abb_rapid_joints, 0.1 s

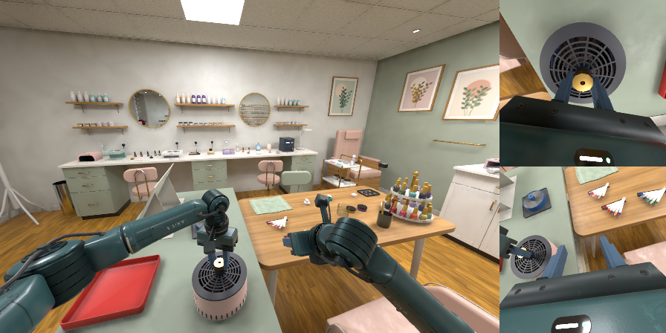R joints 44 32 -36 128 -153 96 41, 508 -142 227, 76 14 -63, 18 -98 0, 60. L joints 80 20 -78 76 -101 95 -142, 535 86 123, 0 0 -100, 27 96 0, 34. Torso joints 380. Base. Head -1 16. Camera 122 -2 555, 96 -1 -28, -2 -100 0
T_ROB_R: MoveAbsJ [43.6,31.9,-35.6,127.7,-153.1,95.6,41.2], vmax, fine, tool0;
T_ROB_R: g_MoveTo 60.4;
T_ROB_L: MoveAbsJ [79.8,20.2,-78.2,75.7,-101.2,95.3,-141.5], vmax, fine, tool0;
T_ROB_L: g_MoveTo 33.8;
Set_torso [379.9];
Set_base [0.0,0.0,0.0];
Set_head [-0.9,16.4];

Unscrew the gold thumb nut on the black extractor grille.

T_ROB_L: MoveAbsJ [79.3,20.1,-77.6,75.8,-101.9,95.6,-125.9], vmax, fine, tool0;
T_ROB_L: g_MoveTo 0.0;
Set_base [-0.1,0.0,0.0];
